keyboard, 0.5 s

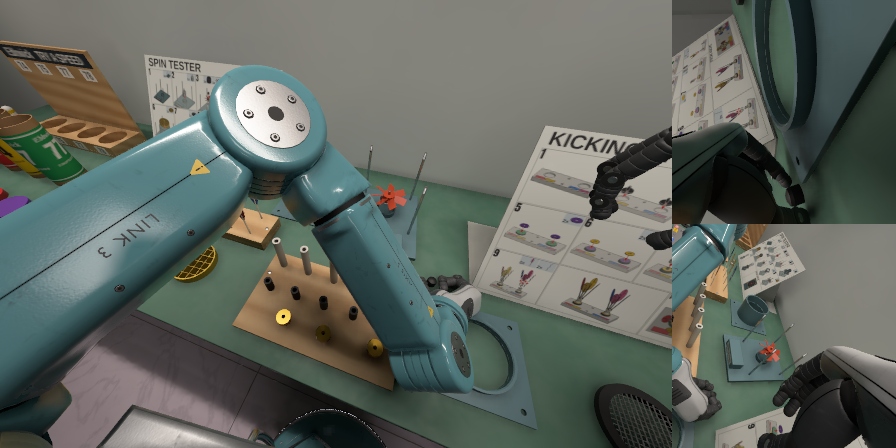R 297 166 148, 0 100 0, -48 0 87, 30, tips 15 25 124, 21 69 125, 4 70 125. L 194 412 206, -7 61 79, -100 0 -9, 14, tips 15 -26 125, 15 -68 125, 6 -43 74. Base. Head 12 49. Camera 424, 0 76 65, 100 0 0

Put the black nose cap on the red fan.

L> a1 r3 k13 l1 x1
